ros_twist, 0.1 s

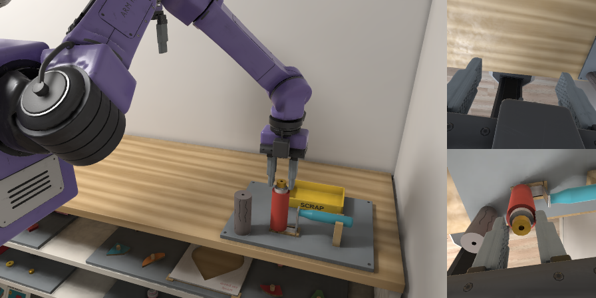R 460 -416 133, 0 0 -100, 8 -100 0, 35. L 599 15 379, 0 0 -100, 0 -100 0, 94. Base. Camera -238 -583 537, 83 37 -42, 40 -92 -1

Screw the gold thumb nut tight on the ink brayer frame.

right_twist: {linear: {x: 0.000, y: 0.000, z: 0.000}, angular: {x: 0.00, y: 0.00, z: 2.16}}
right_gripper: {position: 0.035}
left_twist: {linear: {x: 0.000, y: 0.000, z: 0.000}, angular: {x: 0.00, y: 0.00, z: 0.00}}
left_gripper: {position: 0.094}
cmd_vel: {linear: {x: 0.000, y: 0.000}, angular: {z: 0.00}}
